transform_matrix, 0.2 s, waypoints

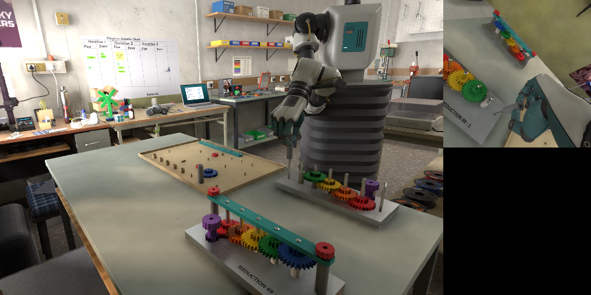R 537 -277 940, 0 -4 -100, 86 -51 2, 4, tips 17 32 107, 18 59 108, 6 44 67, -10 42 60, -21 40 54. Base. Camera 1265 -348 1160, -94 -16 -30, -16 99 -3
matrix: 0.511 0.860 -0.003 0.537 0.859 -0.510 -0.045 -0.277 -0.040 0.020 -0.999 0.940; gripper: 0.004; thumb: 0.017 0.032 0.107; index: 0.018 0.059 0.108; middle: 0.006 0.044 0.067; ring: -0.010 0.042 0.060; little: -0.021 0.040 0.054
base: 0.000 0.000 0.000

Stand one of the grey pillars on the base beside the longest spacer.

matrix: 0.511 0.860 -0.003 0.538 0.859 -0.510 -0.045 -0.277 -0.040 0.021 -0.999 0.934; gripper: 0.001; thumb: 0.017 0.034 0.106; index: 0.019 0.054 0.106; middle: 0.006 0.044 0.068; ring: -0.010 0.042 0.059
